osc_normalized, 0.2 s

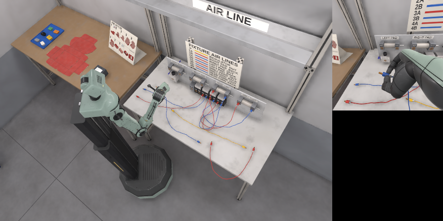R 322 367 247, -46 40 -79, 73 68 -8, 0, tips 23 41 129, 25 67 131, 8 54 76, -13 51 68. Base. Camera 609 -826 1925, -12 50 -86, 99 -2 -15

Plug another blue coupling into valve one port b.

[0.188, -0.060, 0.069, 0.027, 0.015, -0.069, 1.00, 0.001, -0.004, 0.007, 0.000, 0.000, 0.000, 0.000, 0.000, 0.000, 0.000, 0.000, 0.000, 0.000, 0.000, 0.000]
